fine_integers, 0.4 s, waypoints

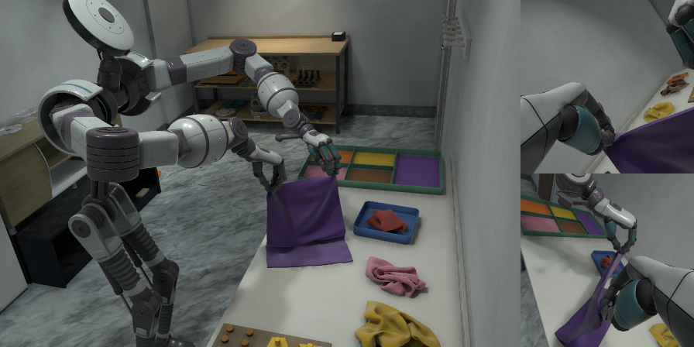R 614 -89 265, 1 0 -100, 87 49 1, 0, tips 20 55 151, 30 70 155, 6 65 152. L 808 35 266, 41 -42 -81, -55 59 -58, 0, tips 23 -55 152, 29 -67 152, 5 -66 155. Base. Camera 917 -1452 1024, -21 87 -45, 98 20 -7
61368,-8932,26517,15905,27025,55,0,2013,5526,15062,3042,7047,15478,614,6468,15215,80823,3522,26586,-10222,25874,-8283,0,2324,-5518,15186,2918,-6715,15241,525,-6580,15529,0,0,0

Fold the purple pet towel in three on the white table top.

63253,-9183,32941,12638,28733,87,0,2249,6225,14801,2919,5852,15008,622,6383,15152,79698,6143,32865,-12307,23854,-8648,0,2257,-6499,14797,2910,-6406,15134,583,-5810,15187,0,4,2
